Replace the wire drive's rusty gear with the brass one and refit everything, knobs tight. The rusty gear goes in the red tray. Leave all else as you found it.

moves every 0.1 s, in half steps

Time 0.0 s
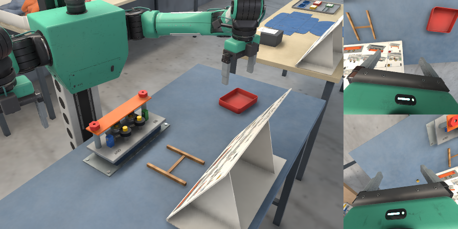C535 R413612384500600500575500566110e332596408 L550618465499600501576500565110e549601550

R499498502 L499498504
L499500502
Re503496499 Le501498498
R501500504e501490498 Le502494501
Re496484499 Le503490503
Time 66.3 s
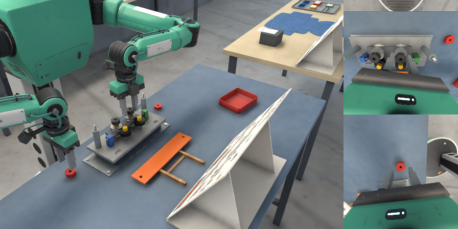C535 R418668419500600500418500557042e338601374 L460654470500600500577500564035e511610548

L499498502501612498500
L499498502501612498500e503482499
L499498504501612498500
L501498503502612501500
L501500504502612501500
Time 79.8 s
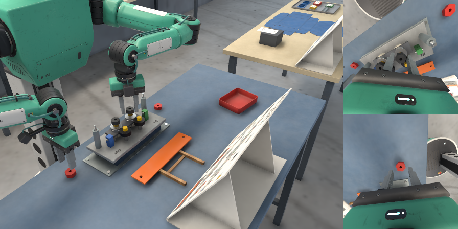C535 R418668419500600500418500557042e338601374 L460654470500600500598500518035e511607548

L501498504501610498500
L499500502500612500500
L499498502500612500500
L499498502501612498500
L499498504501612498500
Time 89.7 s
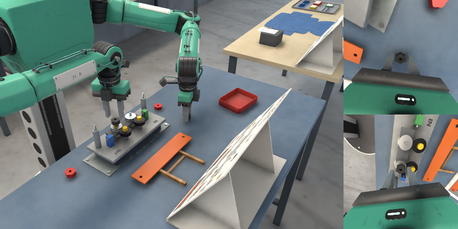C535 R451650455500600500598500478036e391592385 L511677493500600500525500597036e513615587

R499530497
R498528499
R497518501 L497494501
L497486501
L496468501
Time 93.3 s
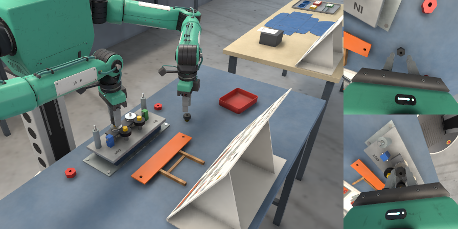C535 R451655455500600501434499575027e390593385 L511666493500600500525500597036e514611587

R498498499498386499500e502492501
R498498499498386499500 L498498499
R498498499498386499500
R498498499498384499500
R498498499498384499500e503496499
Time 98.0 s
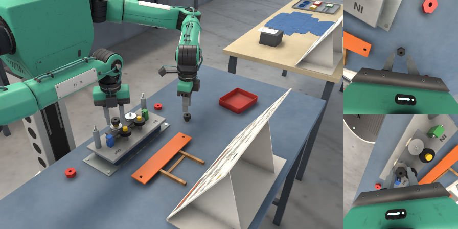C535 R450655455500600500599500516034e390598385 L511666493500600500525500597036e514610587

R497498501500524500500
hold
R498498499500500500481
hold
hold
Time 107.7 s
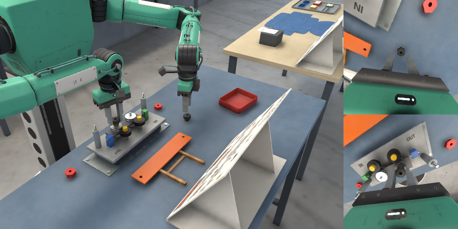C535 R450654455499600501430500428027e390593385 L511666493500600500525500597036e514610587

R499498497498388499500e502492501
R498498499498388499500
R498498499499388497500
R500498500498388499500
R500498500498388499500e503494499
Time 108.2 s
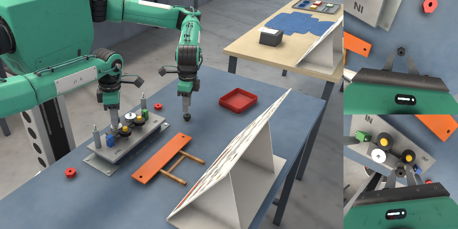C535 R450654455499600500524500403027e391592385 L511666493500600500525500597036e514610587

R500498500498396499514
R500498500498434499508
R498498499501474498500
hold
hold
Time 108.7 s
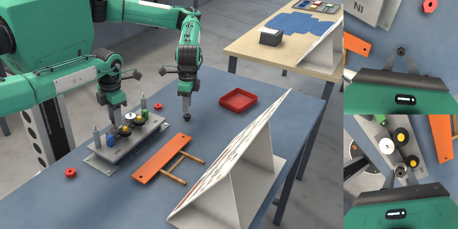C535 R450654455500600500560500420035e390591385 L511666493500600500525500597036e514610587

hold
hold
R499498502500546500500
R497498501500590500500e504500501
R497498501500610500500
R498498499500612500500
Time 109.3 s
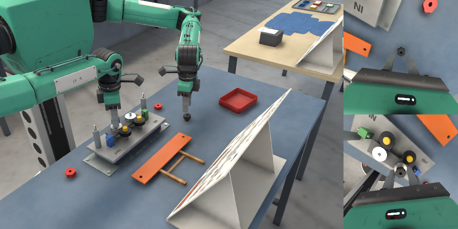C535 R450654455500600500513500401035e390591385 L511666493500600500525500597036e514610587

R498500499500612500500
R498500499501612498500e500500500
R497498501501612498500
R497498501500612500500
R497498501500612500500
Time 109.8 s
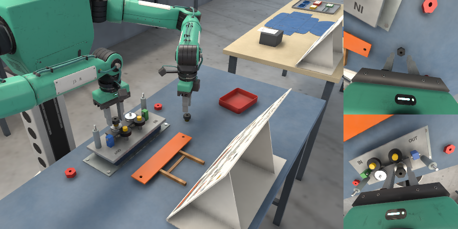C535 R450654455500600500422500437035e390592385 L511666493500600500525500597036e514610587

R497498501501612498500e500504500
R497498501501612498500
R498498499500612500500
R498500499502612501500e500506500
R497500501501612498500
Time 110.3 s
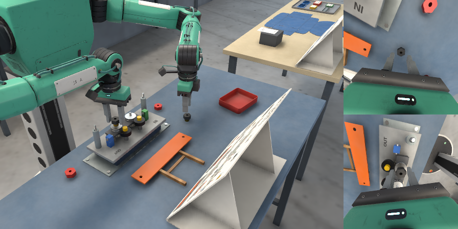C535 R451654455500600500406500534035e390593385 L511666493500600500525500597036e514610587

R497498501500612500500
R497498501500612500500e502506501
R498498499501612498500
R497498501501610498500
R497500501503610499500e498506499
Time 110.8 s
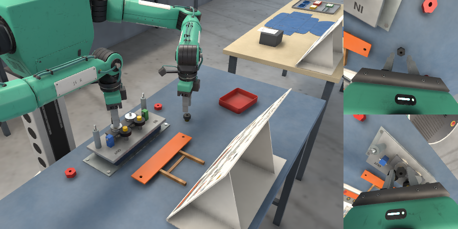C535 R450654455500600500479500598035e390595385 L511666493500600500525500597036e514610587

R497500501503612499500
R498498499500612500500
R498498499500612500500e502504501
R499498502501612498500
R497498501501612498500
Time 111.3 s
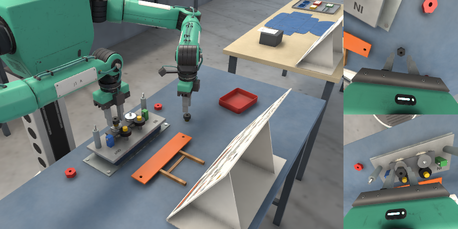C535 R451654455500600500573500569035e390596385 L511666493500600500525500597036e514610587

R497498501503612499500
R498500499502604501500e500502500
R498498499500566500500
R498498499498526499500
hold
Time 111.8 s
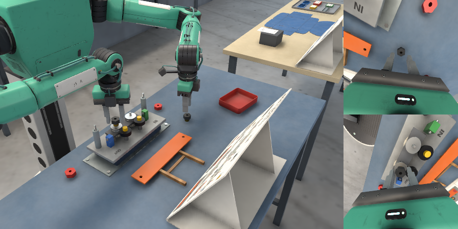C535 R451654455500600500600500505035e390597385 L511666493500600500525500597036e514610587

R497498501500500500480
R497498501
hold
hold
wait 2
R497498501500454500500
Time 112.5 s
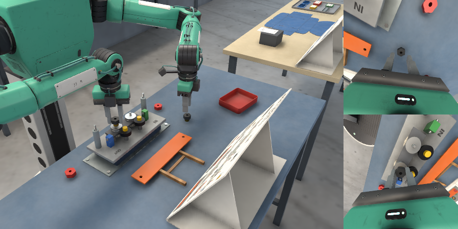C535 R450654455500600500600500505027e390597385 L511666493500600500525500597036e514610587

R497498501500408500500
R497498501500390500500
R497498501499388502500
R497498501499388502500e504490501
R497498501500388500500
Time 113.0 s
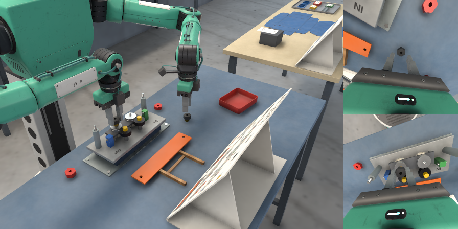C535 R451654455500600500556500583027e390596385 L511666493500600500525500597036e514610587

R496498501497388501500
R496498501497388501500
R496498499497388501500
R496498499497388501500e504490501
R496498499498388499500
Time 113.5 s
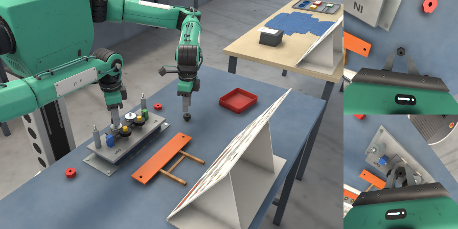C535 R451654455500600501458499591027e390595385 L511666493500600500525500597036e514610587

R496498499498388499500
R496498499498388499500
R496498499498388499500e502492501
R497498497496388499500
R497498497496388499500
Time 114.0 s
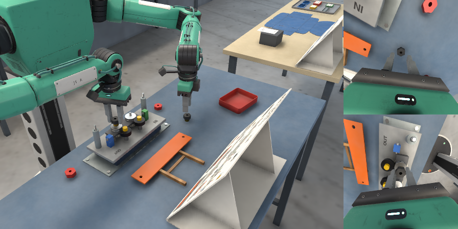C535 R450654455500600501401500512027e390593385 L511666493500600500525500597036e514610587

R499498497498388499500
R499498497498388499500e502494501
R499498497498388499500
R499498497498388499500
R499498497498388499500e502490501
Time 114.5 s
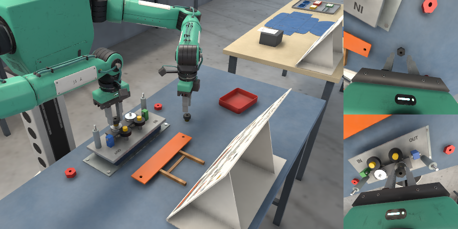C535 R450654455500600501438500421027e390592385 L511666493500600500525500597036e514610587

R499498497498390499500
R501498498498390499500
R501498498498388499500
R500498500498388499500
R500498500498396499515e503496499
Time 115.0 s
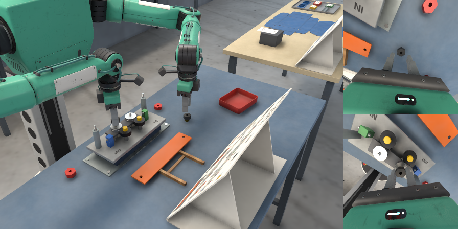C535 R450654455499600501534501406027e390591385 L511666493500600500525500597036e514610587

R500498500499432497508
hold
hold
hold
hold
R497498501500546500500
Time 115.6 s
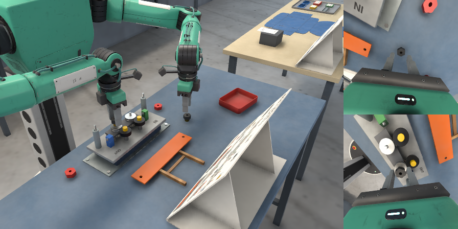C535 R451654455500600500560500420035e390591385 L511666493500600500525500597036e514610587

R497498501500590500500e504502501
R498498499500610500500
R498498499500612500500
R497500501501612498500e502500501
R497500501501612498500
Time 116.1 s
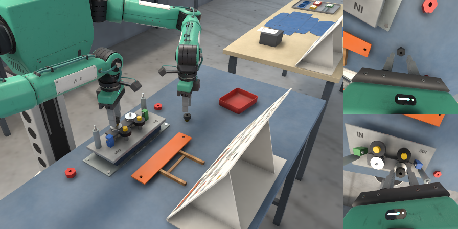C535 R450654455500600500472500404035e390591385 L511666493500600500525500597036e514610587

R497498501501612498500
R498498499500612500500
R498498499500612500500e502504501
R497498501503612499500
R497498501501612498500
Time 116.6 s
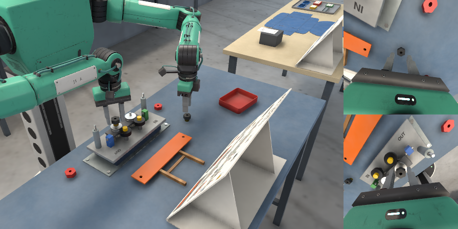C535 R451654455500600500404500474035e390592385 L511666493500600500525500597036e514610587

R497498501500612500500e502506501
R497498501500610500500
R497500501501612498500e500502500
R498500499501612498500
R498498499502612501500
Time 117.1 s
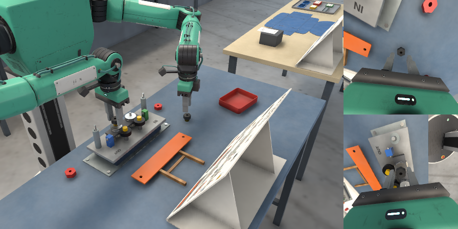C535 R451654455500600500427501568035e390593385 L511666493500600500525500597036e514610587

R497498501502612501500e500508500
R497498501500612500500
R497498501501610498500e500500500
R498500499501612498500
R498498499501612498500
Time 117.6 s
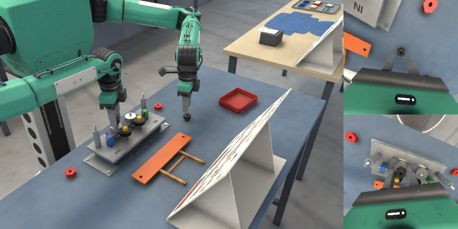C535 R450654455500600500520500598035e390595385 L511666493500600500525500597036e514610587

R497498501500612500500
R497498501502612501500e500504500
R498498499501612498500
R498498499501612498500
R497500501501604498500
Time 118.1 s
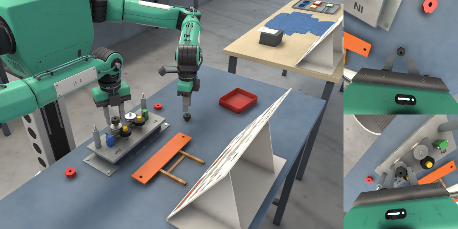C535 R450654455500600500594500534035e390596385 L511666493500600500525500597036e514610587

R497500501500566500500
R497498501500526500500
hold
R498498499500500500480
R498500499500498500500
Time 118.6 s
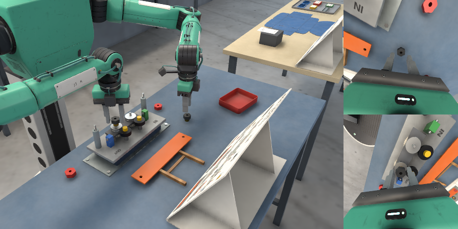C535 R450654455500600500600500505032e390597385 L511666493500600500525500597036e514610587

hold
hold
hold
hold
R497500501500454500500e502492501
R497498501500410500500
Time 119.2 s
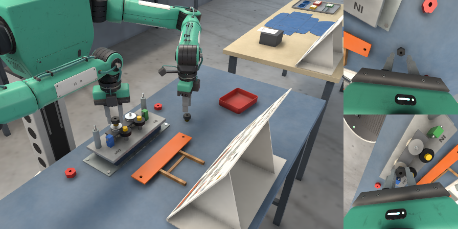C535 R451654455500600500596500527028e390597385 L511666493500600500525500597036e514610587

R497498501500390500500
R497498501500388500500
R497498501500388500500e500496500
R497498501500388500500
R496500501497388501500
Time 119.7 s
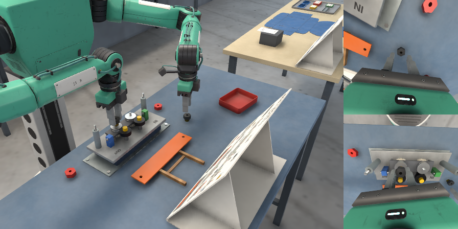C535 R451654455500600500528500596028e390595385 L511666493500600500525500597036e514610587

R496498501497388501500e504494501
R496498499497388501500
R496498499497388501500
R496498499497388501500e504492501
R496498499498388499500
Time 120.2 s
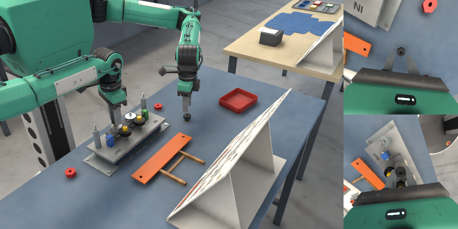C535 R451654455500600501433499574028e390594385 L511666493500600500525500597036e514610587

R496498499498388499500
R496498499498388499500e502490501
R497498497498388499500
R499498497496388499500
R499498497496388499500
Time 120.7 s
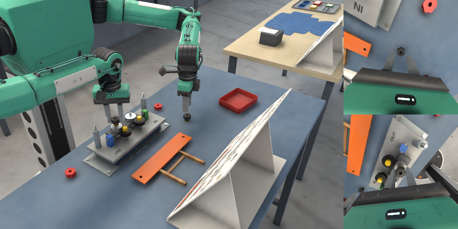C535 R450654455500600500402500481028e390593385 L511666493500600500525500597036e514611587

R499498497498388499500e502492501
R499498497498388499500
R499498497498388499500
R499498497498388499500
R499498497498390499500e502494501
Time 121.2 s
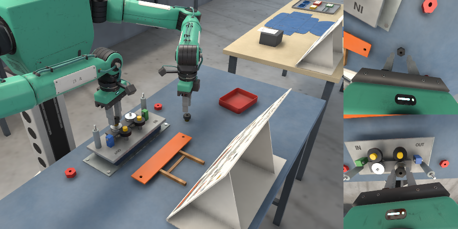C535 R450653455500600501465500406028e390592385 L511666493500600500525500597036e514610587

R501498498498390499500
R500498500498388499500
R500498500498388499500
R498498499500396500500e499492502
R498496499500432500500
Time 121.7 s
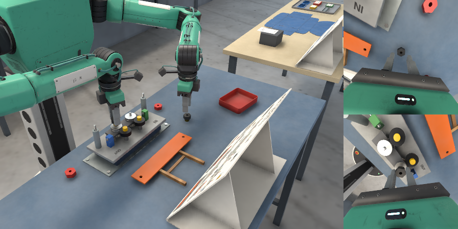C535 R450653455500600500556500417028e391590385 L511666493500600500525500597036e514610587

R498492499
hold
hold
hold
R497486501
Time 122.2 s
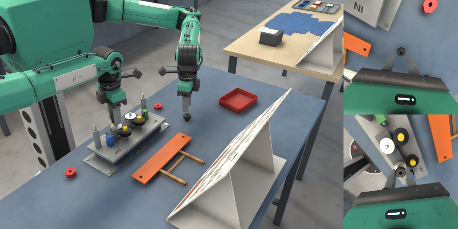C535 R450653455500600500560500420028e390589385 L511666493500600500525500597036e514610587

R497474501 L497496501
R498460499 L497486501
R497454491 L494470498
R495464465500504500500 L482450492500504500500
R492480434500512500500 L463436485500510500515
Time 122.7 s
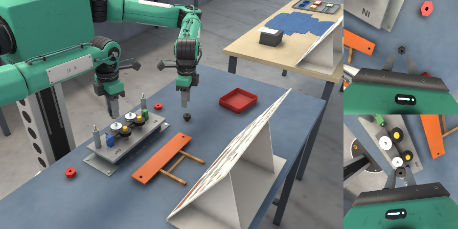C535 R450644450500600500558500419028e388585384 L509659492500600500527501596036e514608586

R490492404500528500500 L432444469500516500500
R488498384500542500500 L407460456500520500500
R487502375500552500500e420502473 L390482451502524501500e502496425
R487508375498554499500e427502480 L386492449500524500500e497498415
R489524380498554499500e437508485 L386498449500524500500
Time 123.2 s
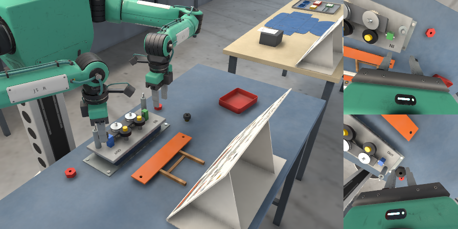C535 R448645419500600500521500402028e368586377 L484652480500600500545500589051e515606570

R492546392498554499500 L388500450500524500500
R492574409500554500500 L397500455500520500500
R494594430498552499500 L411498462500514500500
R496602456498546499500 L441498476
R499596478498536499500 L466498487499502502500
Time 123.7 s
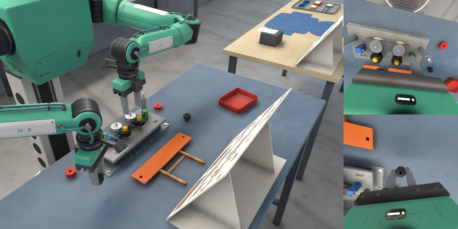C535 R447667400499600500475500403028e359595375 L462652470501600500556499583051e511607549

R500574494498522499500e509528503 L484500497
R499550502 L492498499
R499528502501502498500
R499518504
hold
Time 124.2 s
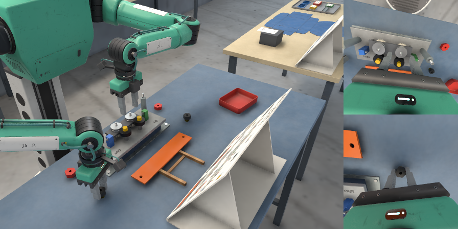C535 R447677399500600500469500405028e359600375 L460652469500600500556500583051e511608547

hold
R499502504
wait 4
L501500504
hold
hold
hold
R499498502
hold
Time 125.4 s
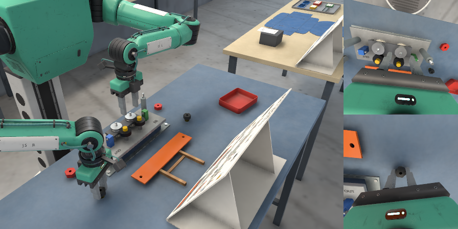C535 R447677399500600500469500405028e359600375 L460652470500600500556500583051e511608548

hold
hold
R499498504500500500514 L499506504
R499498504500500500508 L501518504
L501532504
L501540504
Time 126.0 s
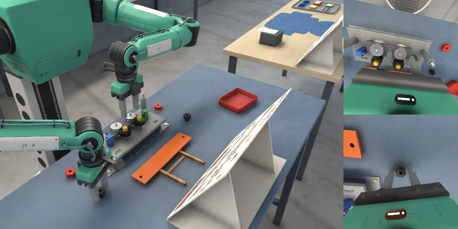C535 R447677399500600501469501405042e359600375 L460656470500600500556500583051e510610548

L499534504
L499522502
L499510502
hold
hold
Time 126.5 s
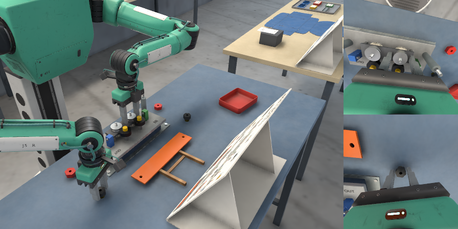C535 R447677399500600501469501405036e359600375 L460661470500600500556500583051e510613549

L499498502500500500477
hold
hold
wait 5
R501498504
hold
